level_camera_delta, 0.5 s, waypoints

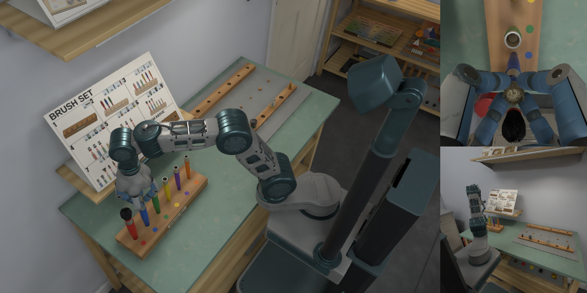R -256 979 621, 0 100 0, 18 0 -98, 19, tips 0 -18 156, 19 0 156, 0 20 156, -20 0 156. Base. Camera 1184, 0 76 65, 100 0 0

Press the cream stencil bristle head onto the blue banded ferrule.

R500505500500500500486t499518490i471502482m497465476r535502475 B500500500
